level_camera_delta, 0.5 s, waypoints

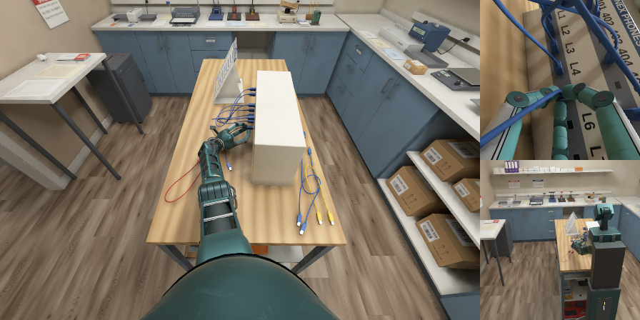R 23 580 677, 76 -2 64, 43 -73 -53, 10, tips 0 -9 152, 10 6 152, -17 10 152. Base. Head 0 50. Camera 642, 0 77 64, 100 0 0

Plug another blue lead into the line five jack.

R511498498500500500490t500511494i488493494m500500500 B500500500
